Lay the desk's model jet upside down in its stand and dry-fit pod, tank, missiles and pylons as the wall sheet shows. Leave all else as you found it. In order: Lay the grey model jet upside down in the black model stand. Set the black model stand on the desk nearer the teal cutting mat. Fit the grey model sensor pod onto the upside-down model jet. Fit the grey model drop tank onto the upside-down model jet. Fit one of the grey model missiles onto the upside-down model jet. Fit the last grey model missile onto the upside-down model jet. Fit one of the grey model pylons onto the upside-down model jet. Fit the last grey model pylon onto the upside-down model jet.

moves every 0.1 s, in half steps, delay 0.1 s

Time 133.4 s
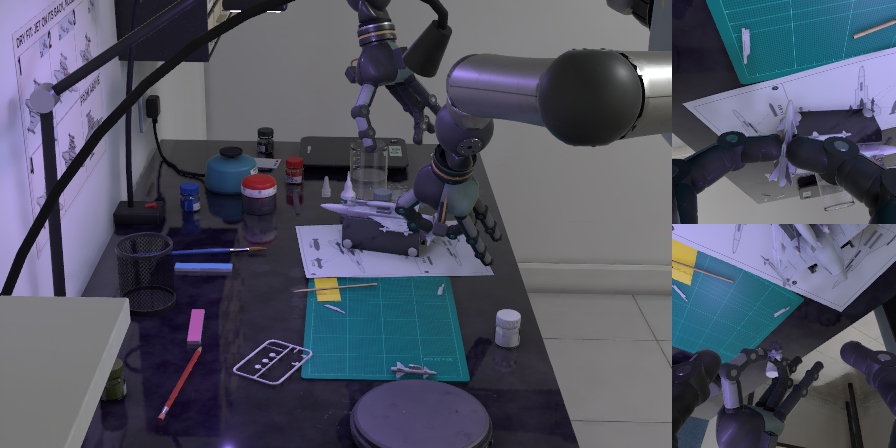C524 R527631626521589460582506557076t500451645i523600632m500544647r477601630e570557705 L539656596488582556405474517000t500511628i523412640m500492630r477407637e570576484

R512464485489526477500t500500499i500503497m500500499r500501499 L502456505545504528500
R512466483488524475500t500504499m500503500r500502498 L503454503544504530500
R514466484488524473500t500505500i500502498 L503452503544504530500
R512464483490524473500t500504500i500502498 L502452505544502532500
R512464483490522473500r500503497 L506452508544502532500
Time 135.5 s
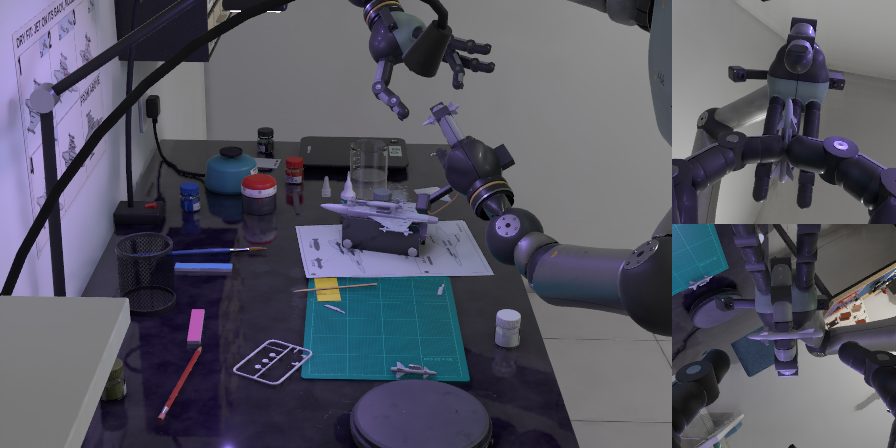C524 R536610609539555426587453511071t500455645i523598634m500544647r477600631e570575711 L540615602463454581465426442000t500510628i523412641m500493630r477407637e587619477

hold
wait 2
R510504491499498497500
R515510482496498494500
R515512480496500494500
R513512481498500495500
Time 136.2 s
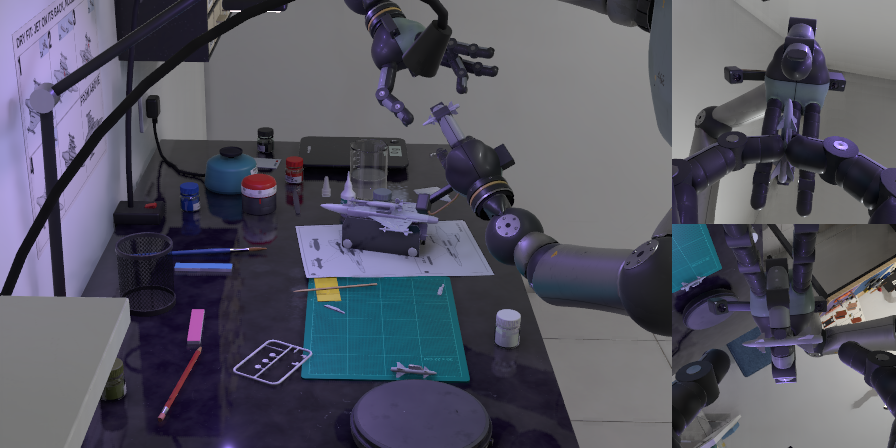C524 R538612606541552425586450512071t500455645i523598634m500544647r477600631e570578711 L540615602463455581465426442000t500510628i523412641m500493630r477407637e587619477

R512510485
R511508487498500499500
hold
hold
hold
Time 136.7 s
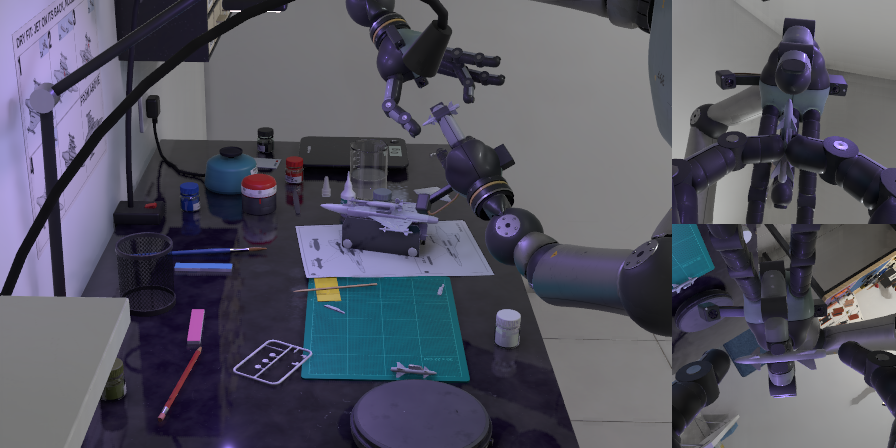C524 R540614603542551425585449513071t500455645i523598634m500544647r477600631e569581710 L540615602463454581465426442000t500510628i523412641m500493630r477407637e587619477

Rt500503500m500496500r500502498
Rt500505500m500495500
Rm500495500
Rt500505500m500495500
Rt500505500m500495500
Rt500500499m500495500
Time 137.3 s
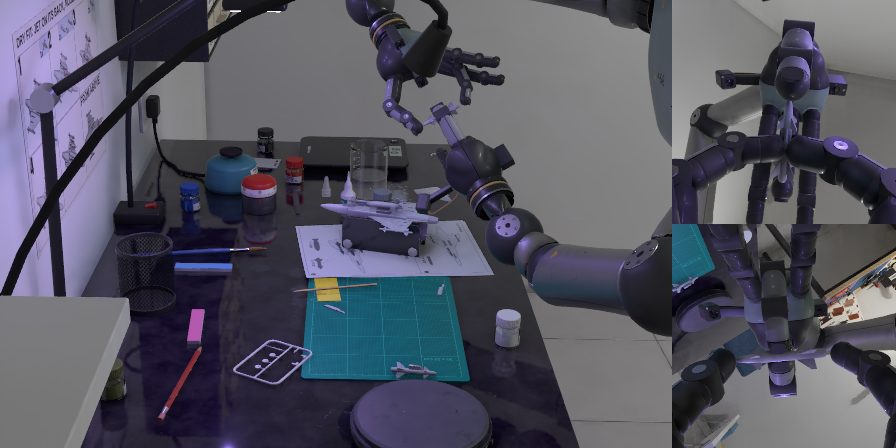C524 R540614604542551425585449513060t500460645i523598634m500537647r477600632e569581710 L540615602463454581465426442000t500510628i523412641m500493630r477407637e587619477

Rt500499500m500495500
Rm500499500
Rt500504500i500504497m500496500r500502498
Rt500505500i500502498m500497500r500499500
Ri500500499m500496500r500499501
Ri500498501m500496499
